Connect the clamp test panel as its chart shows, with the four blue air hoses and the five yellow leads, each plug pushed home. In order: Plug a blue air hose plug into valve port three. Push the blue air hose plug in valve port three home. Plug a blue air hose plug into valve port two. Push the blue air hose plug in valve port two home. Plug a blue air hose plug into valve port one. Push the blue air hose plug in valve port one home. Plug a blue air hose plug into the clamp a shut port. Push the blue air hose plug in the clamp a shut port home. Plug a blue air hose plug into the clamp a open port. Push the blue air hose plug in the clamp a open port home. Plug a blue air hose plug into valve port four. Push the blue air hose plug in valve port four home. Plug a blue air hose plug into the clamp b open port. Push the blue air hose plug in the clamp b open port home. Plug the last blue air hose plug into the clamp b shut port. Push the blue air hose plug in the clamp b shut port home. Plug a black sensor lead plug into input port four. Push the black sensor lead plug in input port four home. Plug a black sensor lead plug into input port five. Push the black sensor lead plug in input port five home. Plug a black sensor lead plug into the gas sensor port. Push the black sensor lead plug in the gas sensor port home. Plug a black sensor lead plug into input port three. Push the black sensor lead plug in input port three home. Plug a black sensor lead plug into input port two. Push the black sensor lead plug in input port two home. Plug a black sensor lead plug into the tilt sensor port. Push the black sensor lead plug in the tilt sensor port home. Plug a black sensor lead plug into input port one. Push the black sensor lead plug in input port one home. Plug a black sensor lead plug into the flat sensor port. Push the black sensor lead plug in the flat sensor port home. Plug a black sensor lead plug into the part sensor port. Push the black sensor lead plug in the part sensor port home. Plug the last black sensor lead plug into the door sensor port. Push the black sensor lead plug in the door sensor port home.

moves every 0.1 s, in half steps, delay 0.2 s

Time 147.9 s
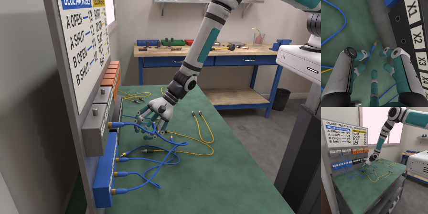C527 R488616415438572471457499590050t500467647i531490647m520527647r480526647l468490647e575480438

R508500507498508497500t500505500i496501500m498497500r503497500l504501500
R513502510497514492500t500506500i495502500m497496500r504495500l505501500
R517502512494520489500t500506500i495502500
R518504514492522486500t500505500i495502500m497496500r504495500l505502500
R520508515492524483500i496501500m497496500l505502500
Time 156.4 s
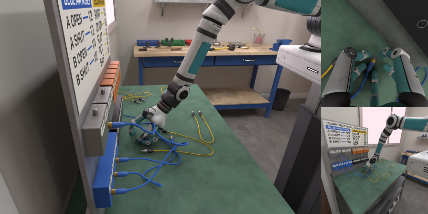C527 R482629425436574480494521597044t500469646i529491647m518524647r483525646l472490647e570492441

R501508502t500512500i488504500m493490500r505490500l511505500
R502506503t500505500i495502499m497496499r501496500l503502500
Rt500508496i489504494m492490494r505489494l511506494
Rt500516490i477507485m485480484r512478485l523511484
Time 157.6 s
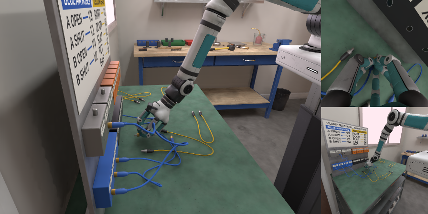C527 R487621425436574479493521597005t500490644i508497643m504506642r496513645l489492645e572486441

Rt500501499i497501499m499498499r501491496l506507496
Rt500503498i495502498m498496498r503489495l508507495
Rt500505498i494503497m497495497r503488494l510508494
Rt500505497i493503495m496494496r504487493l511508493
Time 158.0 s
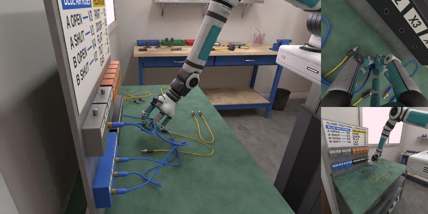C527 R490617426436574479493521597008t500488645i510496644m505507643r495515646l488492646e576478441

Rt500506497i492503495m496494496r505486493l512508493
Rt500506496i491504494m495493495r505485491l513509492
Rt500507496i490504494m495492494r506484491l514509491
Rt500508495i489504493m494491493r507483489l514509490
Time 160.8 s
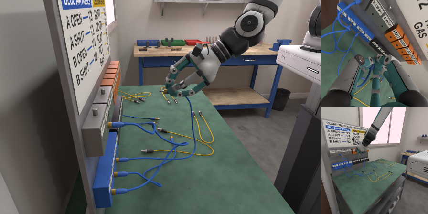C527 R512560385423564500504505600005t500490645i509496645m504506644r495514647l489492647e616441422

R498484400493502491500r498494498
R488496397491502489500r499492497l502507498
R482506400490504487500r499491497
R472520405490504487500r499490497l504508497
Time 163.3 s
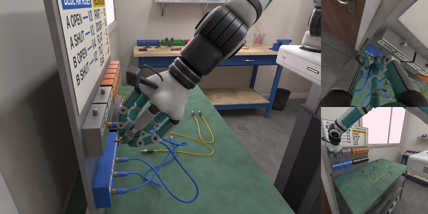C527 R489566336436576494515520597010t500487647i512496647m507510647r494513647l486493648e598469398

R486494501l515521487
R491496502500498503500r495477490l515521487
Rl515522486
R501498502r495476489
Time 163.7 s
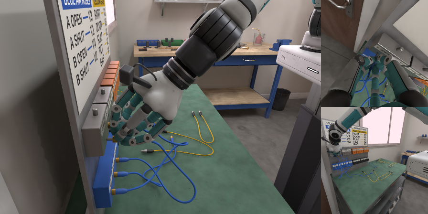C527 R484565336433574494514521597010t500487647i512496647m507510647r494513647l487493648e597471398

R500498500l516523485
R500498503r495475489
R500496503l517524484
R500496503r495474489
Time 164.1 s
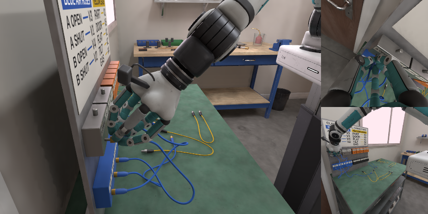C527 R484565336433574493513521597010t500487647i512496647m507510647r494513647l487493648e596472398

Rr495474488
Rr495473488l518524483
Rr494473487
Rr494472487l518525482
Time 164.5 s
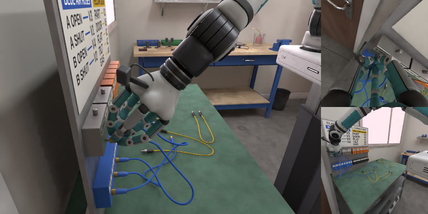C527 R483565336433574493513521597010t500487647i512496647m508510647r494513648l486494648e596472398

Rr494472486l519525482
Rr494471486l519526481
R500496503
R498494501r494471485l520526480
R498494501r494470485l520527480
R498494501500500503500r494470484l520527479
R497494502498500507500r494469484l521527479
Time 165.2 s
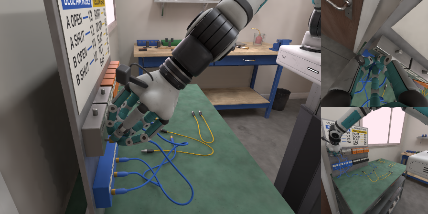C527 R483565336433574493513521597010t500487647i512496647m508510647r494513648l486494648e596472398

R498494504498500514500
R501496504499502521500r494468483l522527478
R502498503497502525500
R502498503497500528500r494467482l523528477
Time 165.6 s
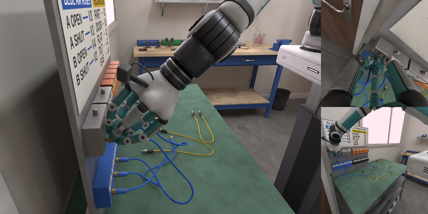C527 R482564336429570493512522597010t500487647i512496647m507510647r493513648l486494648e596471398

R502498503497500528500
R502498503497500525500r495466482l523528476
R501496502496500518500r495465481l524528476
Rl524529475
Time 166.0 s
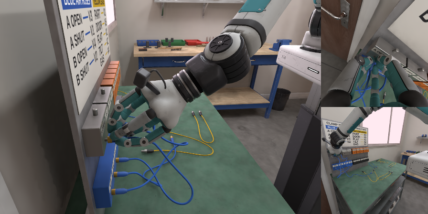C527 R483565336418556492508526596011t500487647i512496647m507510647r493513648l486494648e598471397

Rr495464479l525529474
hold
Rt500499500i501500500m501500500r494464479
R497490502t500498500i502499500m501502500r493465479l523528474
R494486502t500500499i500500499m500500499r494464478l524528473
R491482502t500497499i503499499m502503499r491466478l521527473
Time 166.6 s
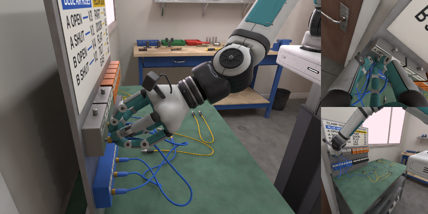C527 R483565336414550491506528596011t500487647i512496647m507510647r493514648l486494648e598471396

R491482502t500499500i501500500m500501500r493464478l523528473
R494484502t500496500i504499500m503503500r491467478l520527474
R495486504t500498500i502499500m501502500r492466478l521526475
R495486504t500495500i505498500m503504500r490468479l518525477
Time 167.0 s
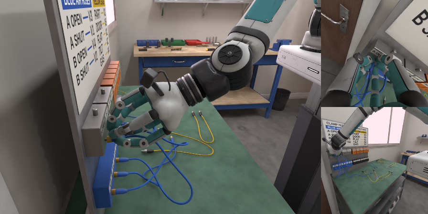C527 R482563336414550491506528596015t500485646i514496646m509512646r492515647l484495647e598471396

Rt500493500i507497500m504506500r488471480l515524478
Rt500491500i509497500m506508500r487474482l512522480
Rr487474483l512522482
Rr489475484l513521483
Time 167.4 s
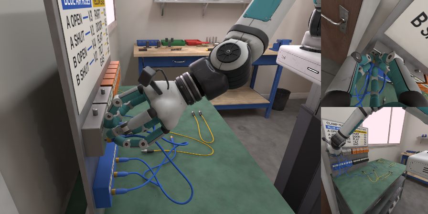C527 R482563336414550491506528596021t500481646i517494646m510515646r489516646l480496646e598471396

R507494502501500502500t500498500i506499502r490475486l514521484
R514498502t500497500i509498502m502502500r489478488l513520485
R522504503502498499500i509497502r489478489l514520486
R517516502r489479491l514519487
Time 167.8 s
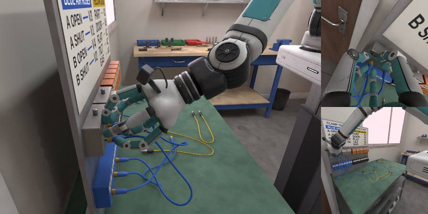C527 R481562336413549491506528596035t500474646i522493645m516522646r483517643l473496645e598471396

R504524502t500501501i499500501m500500501r492492499l507508496
R500524503t500505500i495502500m498497501r498501504l501496501
R502514503m497497500r500504504l499493502
Rt500506500i494502499m496496500r502504503l498493502
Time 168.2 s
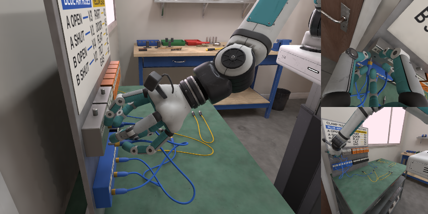C527 R484564336414550491505527596038t500471646i530490647m517523646r483516642l470498644e598472396

Rt500505500i494502500m496495500r505502502
R504496502t500505500r504499501
R504498502t500505500i495501500m497495500
Rt500505500i494502500m497495500r503496500
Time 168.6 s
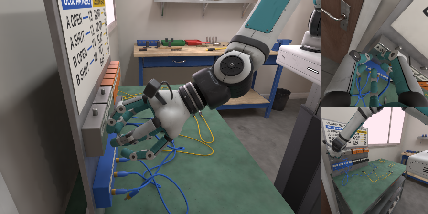C527 R484567336414550491505527596032t500478647i523493647m514519647r484521646l469491646e598473395

Rt500505500i494502500m497495500r503496500
Rt500505500i495502500m496495500r503496500
Rt500505500i494502500m496495500r503496500
Rt500505500i494502500m496495500r503496500
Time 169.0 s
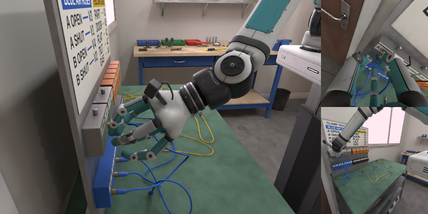C527 R484568336414550491505527596020t500484647i517494647m510514647r487517647l469490646e598473395

Rt500506500i494502499m496494499r503496500
Rt500506500i493502499m495493501r503495500
Rt500506500i492502501m496493501r504495500
R500496503t500505499i491502501r504495499
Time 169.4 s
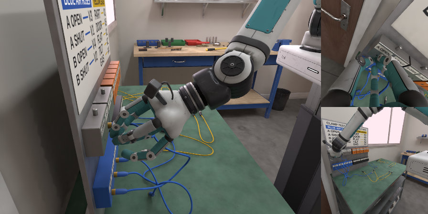C527 R484568336414550491505527596009t500489647i512496648m506509648r491513647l469490646e598473395

R495496504r505495499
R492498503r506493501
R492498503
R492498503t500510495i483505492m491487493r508491493l508502498
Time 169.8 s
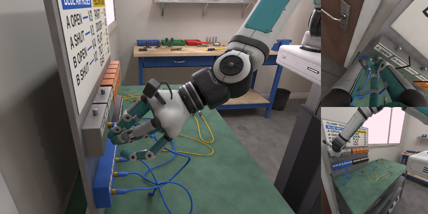C527 R483567336414550491505527596003t500492649i511497652m504507651r492509648l469490646e598473395

R492498503t500519488i468510481m483475482r516482480l521506491
R492500503t500527480i456514467m475464468r523474467l532510482
R492500503t500529477i453514461m474460462r525474465l530509480
R491502505t500527478r525475468l520507486
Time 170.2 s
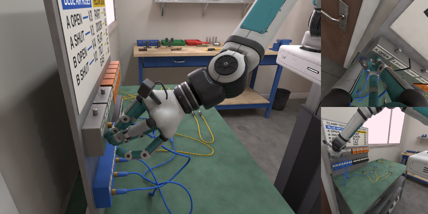C527 R481568336414550491505527596000t500494648i509498652m503507651r492504649l472491646e597474395

R491504505t500528479m477461463r524476469
R492506506t500524483i460510470m481465471r522480476l514506491
R492508506t500520487i466508477m484470477r519484481l510505494
Rt500516490i472506482m488475483r516488486l505503497
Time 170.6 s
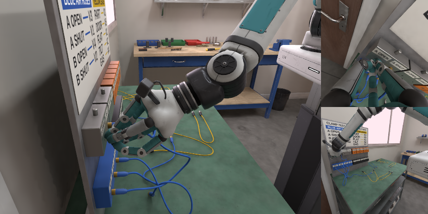C527 R481567335414550490505527596000t500496646i507501650m499507650r492501646l484493641e596475395

R491508507t500512493i478504488m492480489r513492491l500502500
Rt500513492i476504487m491479487r514492490l501502499
Rt500509496i483502492m495484493r510496495l496500502
Rt500507496i485501493m497486494r510498496l494499503
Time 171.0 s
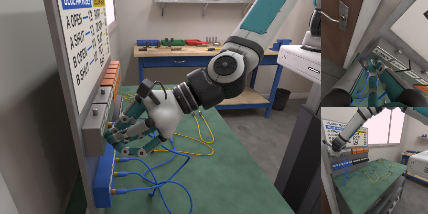C527 R481567335414549490505527596000t500495647i508501650m499508650r491501646l483493641e596475395

Ri484502493m496485493r510496495l496500502
Rt500509495i482502492m495483492r511495494l500501500
R491506507t500510494i481503491m493482491r512494493l503501499
R495504507t500508496i485502493m496486493r510497495l499500500
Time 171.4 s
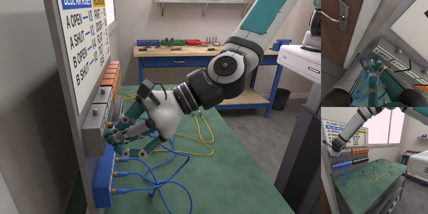C527 R481568335414549490505527596000t500495647i508501650m500509650r491502646l478493644e596475395

R499502506
R504500505r510498496
R508496504r510498496
R510496503t500508495
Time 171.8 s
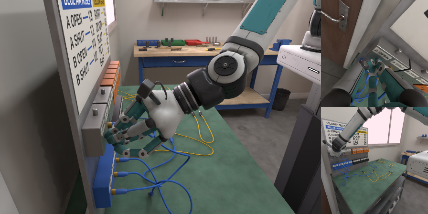C527 R481568336414549490505527596000t500495648i508500651m499507650r490501646l478493644e596475395

Ri483502492m495487494r508495495l501500500
Rt500503496i488500494m498491496r505499496l502500500
Rt500491500i500496497m505502498r500507499l502501501
Rt500491498i507494497m512510499r495513501l502501503
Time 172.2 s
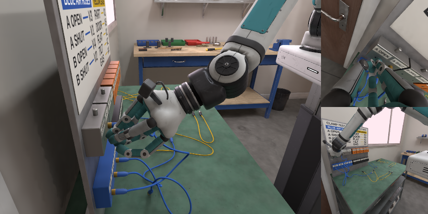C527 R482568336414550491505527596000t500495647i509501651m499507650r490501646l477493644e597474395

R502496503t500487500i509494495m511510498r495513502
Rt500490500i510496496m511510499r496511502
Rt500493501m506504499r500507501
hold
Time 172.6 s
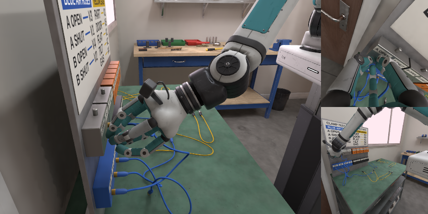C527 R482567336414550491505527596014t500486646i512496648m507513648r487510646l479493646e597474395

Rm501500499
R507494502t500496500i504499500m502503500r499504500l497499500
R512492503t500494500i506498500m504505500r497505500l495498500
R511494501
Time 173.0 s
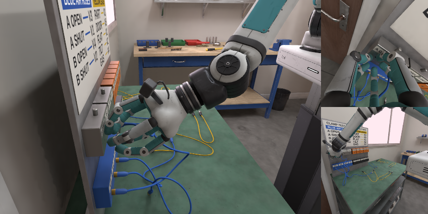C527 R482567336414550491505527596026t500479647i520493646m512517647r487517646l480494647e597474395

R507496502
R502498503
hold
R505496503t500502500i499500500m499499500r501499500l501501500
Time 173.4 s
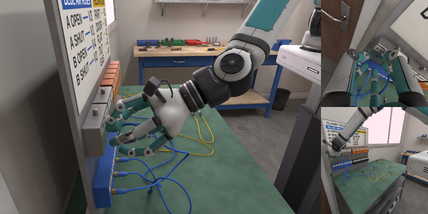C527 R484567336414550491505527596037t500473647i525492646m516521647r485521646l475492647e598472395

R522488506t500503499i497501499m497497498r502497499l504501498
R542478508t500507497i491503496m494492496r505492496l510503496
R559476510t500501500i500501500m499499500r500499500l501500500
R569480510t500499501i501500501
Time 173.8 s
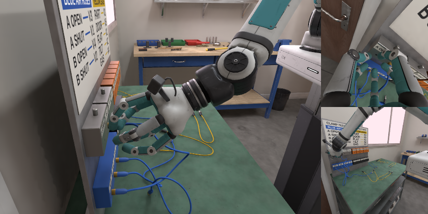C527 R486565336414550491505527596033t500475646i524492646m514520646r485520646l477492646e599471396

R576488509
R581490510r499502501
R587496511m501501500
R590502514501500494500l499500500
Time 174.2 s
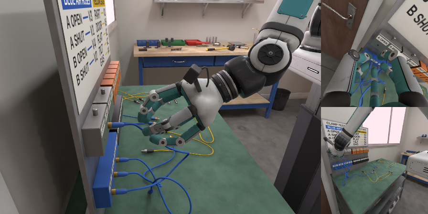C527 R501562338414550490505527596032t500476647i523493646m514519646r486519646l477492646e606462397

R592518517501500489500
R594534520502500486500
R592552520502500480500
R583560519503500478500
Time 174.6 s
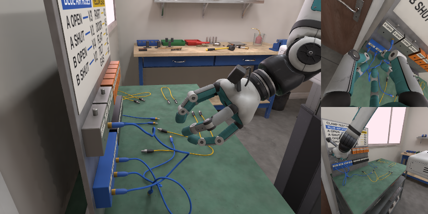C527 R521565341416554490506526596033t500475647i524493646m515520646r485520646l477492646e615454398

R571566516504500479500
R555566515502500480500
R541568514502500483500
R532572515502500486500
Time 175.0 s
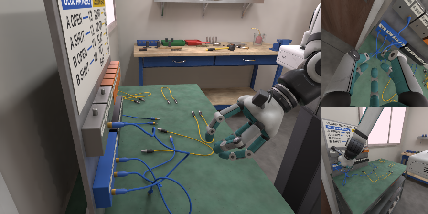C527 R538579344425566492509523597033t500475647i524493646m515520646r485520646l476492646e619453397

R527574512500500487500
R522570508500500490500
R513562507501500492500
R507552505501500492500
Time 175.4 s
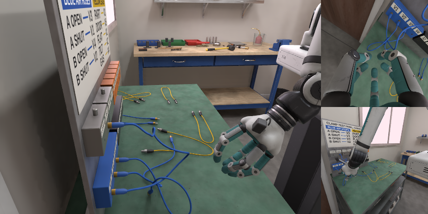C527 R545595346433573492512521597033t500475647i524493646m515520646r485520646l476492646e616458392

R502532503
R502512503
hold
hold
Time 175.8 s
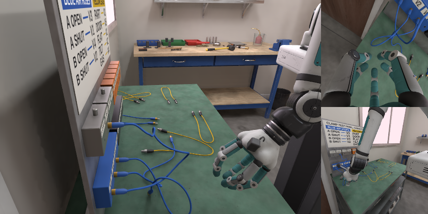C527 R546605347436576493513520597033t500475647i524493646m515520646r485520646l476492646e613465388

R503498500
hold
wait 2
R486498501502502506500t500496500i503499500m502503500r498503500l497499500
R468500502507504515500t500494500i506498500m504505500r496505500l494498500
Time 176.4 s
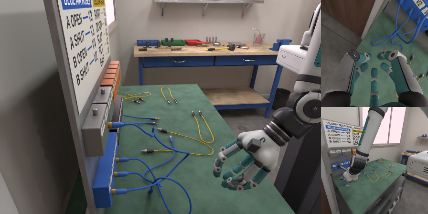C527 R546605347436576493513520597033t500475647i524493646m515520646r485520646l476492646e613465388

R456506502509506521500t500494500
R451510503511506524500
R447512503511506524500
R447514503512504521500
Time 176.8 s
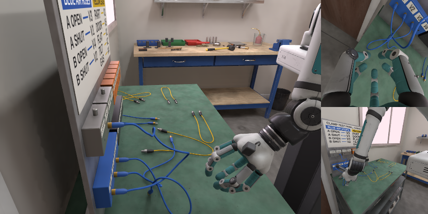C527 R539606347429570498514517598043t500470647i528491646m517524646r483523646l472491646e611470385

R450518504507502515500
R455522505
R464522506
R472522504
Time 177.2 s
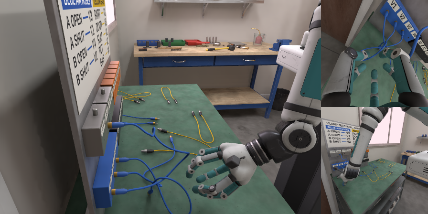C527 R527609347420559505515512598046t500469647i529491646m518525646r482525646l470490646e606481382

R481518502
R484512502
R490506503
R496500501
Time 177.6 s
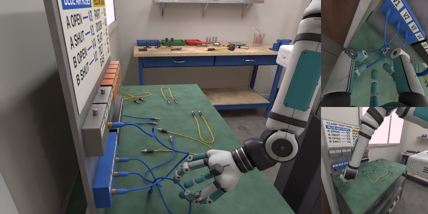C527 R520614347419559505515512598046t500469647i529491646m518525646r482525646l470490646e602487382

R500498500
R501498502
hold
Rt500502500i499500500m499499500r501499500l501500500
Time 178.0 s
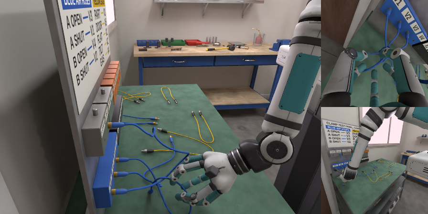C527 R518615347419559505515512598046t500469647i529491646m518525646r482525646l470490646e601489382

Rt500505500i496501500m497497500r503497500l504501500
Rt500505500
Rt500505500i496501500m497496500r503496500l504502500
Rt500505500i496501500m497496500r503496500l505502500
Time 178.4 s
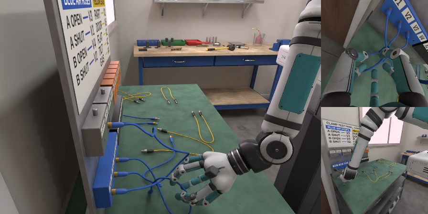C527 R518615347419559505515512598041t500472647i528491646m517524646r483523646l472491647e601489382

Rt500505500i496501500m497496500r503496500
Rt500505500i496502500m497496500r503496500l505501500
Rt500505500i495502500m497496500r503496500l505501500
Rt500505500i495502500m497496500r503496500l505501500
